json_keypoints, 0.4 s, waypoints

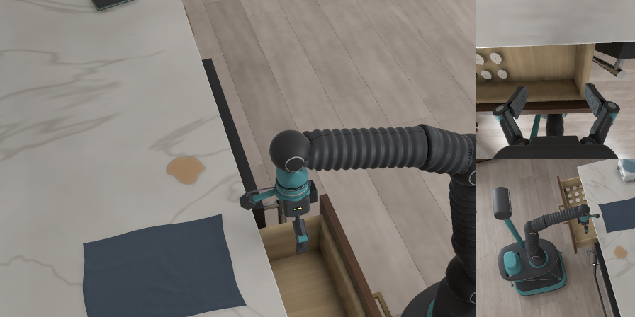R 489 -23 175, 0 0 -100, 0 -100 0, 96. Camera 730 929 1347, -11 -71 -69, -97 23 -8
{"arm": {"points": [489.3, -23.0, 295.3, 489.3, 35.0, 175.4, 489.3, -81.0, 175.3]}}

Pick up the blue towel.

{"arm": {"points": [495.2, -18.9, 352.6, 520.8, 28.4, 234.9, 520.7, -68.6, 235.8]}}
